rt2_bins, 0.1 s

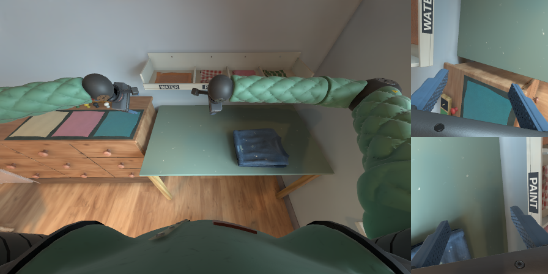R 681 -24 1185, 60 11 -79, 79 10 61, 84. L 689 353 1184, 60 -10 -79, -79 9 -61, 85. Base. Head 0 52. Camera 139 4 1620, 61 0 -79, 0 -100 0

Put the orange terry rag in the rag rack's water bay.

0 116 118 119 128 125 128 51 118 128 120 129 127 129 52 128 128 128 128 128
